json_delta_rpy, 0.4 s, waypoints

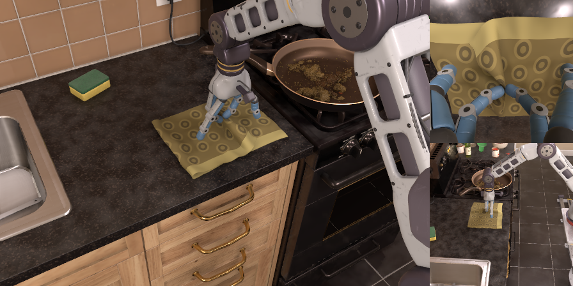R 887 18 58, 0 -1 -100, -3 100 -1, 126, tips 18 -73 146, 18 89 139, -18 12 147, -18 -3 143. Base. Camera 196 469 772, 62 -37 -69, -50 -87 2

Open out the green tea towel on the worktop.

{"arm": {"position": {"x": -2.2, "y": 77.1, "z": 22.9}, "rotation": {"roll": 0.0, "pitch": 0.0, "yaw": 0.1}, "thumb": {"thumb_x": 0.2, "thumb_y": 0.3, "thumb_z": 0.2}, "index": {"index_x": 0.0, "index_y": -0.2, "index_z": -0.4}, "middle": {"middle_x": 0.0, "middle_y": -1.6, "middle_z": -0.4}, "ring": {"ring_x": 0.0, "ring_y": 2.4, "ring_z": -1.1}}, "base": {"forward": 0.0, "left": -0.5, "turn_left": 0.0}}
